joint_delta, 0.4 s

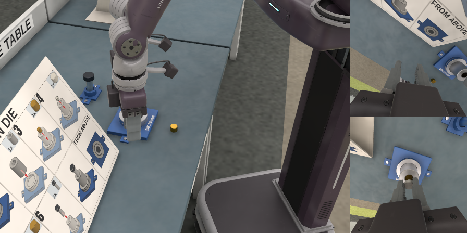R joints -24 59 22 73 0 27 24, 473 -4 116, 0 0 -100, 0 -100 0, 18. L joints 0 46 35 69 0 29 0, 504 189 151, 1 0 -100, 0 -100 0, 32. Torso joints 830. Base. Camera 607 899 781, -21 -74 -64, -97 25 3

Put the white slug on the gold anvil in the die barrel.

R503500501500501499496497 B500500500
